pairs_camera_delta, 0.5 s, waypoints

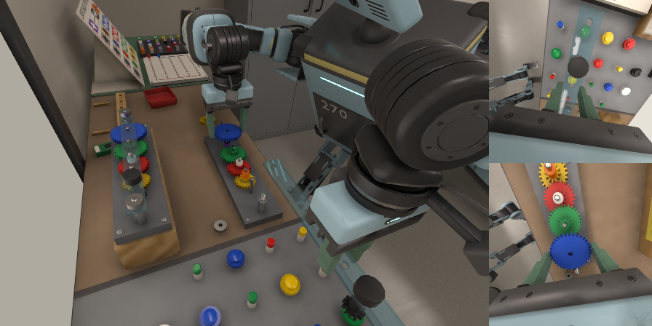R -44 -87 652, -5 74 67, -93 21 -30, 74. L 118 115 310, -5 75 66, -93 21 -31, 29. Base. Camera 458, 5 -75 -66

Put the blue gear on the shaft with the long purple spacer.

R: position x=-1 y=+8 z=+8 grip=-12 | L: position x=+0 y=+0 z=+0 grip=-11
